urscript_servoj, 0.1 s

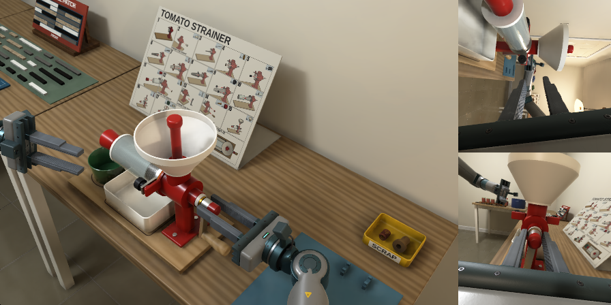R joints 32 33 -35 92 -53 60 -77, 587 -44 157, 0 100 0, 100 0 -1, 33. L joints -10 76 -11 129 159 -28 4, 448 220 224, 36 -93 -8, 21 0 98, 36. Torso joints 704. Base. Camera 93 -508 888, 58 49 -65, 65 -76 2
servoj([0.5517, 0.5757, -0.6158, 1.6143, -0.9205, 1.0394, -1.3441]) # right
rq_move(189) # right
servoj([-0.1823, 1.3204, -0.1943, 2.2527, 2.7803, -0.4891, 0.0699]) # left
rq_move(183) # left
set_torso([0.704])
set_base([0.000, 0.000, 0.0000])

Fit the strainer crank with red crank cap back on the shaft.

servoj([0.5421, 0.5981, -0.5972, 1.6097, -0.8999, 1.0637, -1.3567]) # right
set_base([0.000, 0.000, 0.0001])
